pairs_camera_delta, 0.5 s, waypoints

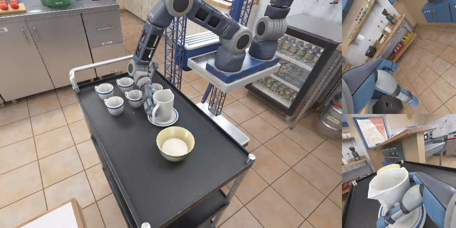R -34 -35 802, 80 59 6, -39 60 -69, 81, tips 13 -22 97, 17 100 98, 3 98 101, -11 99 96. L 647 -240 624, -4 73 68, -55 -59 60, 81, tips 13 10 103, 18 -89 104, 3 -89 105, -11 -90 102. Camera 1441, 4 -73 -68

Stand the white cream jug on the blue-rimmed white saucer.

R: position x=-13 y=-10 z=-2 thumb thumb_x=-1 thumb_y=-1 thumb_z=-2 index index_x=+0 index_y=+2 index_z=-2 middle middle_x=+0 middle_y=+4 middle_z=-3 ring ring_x=+0 ring_y=+4 ring_z=-2 | L: position x=+0 y=+0 z=+0
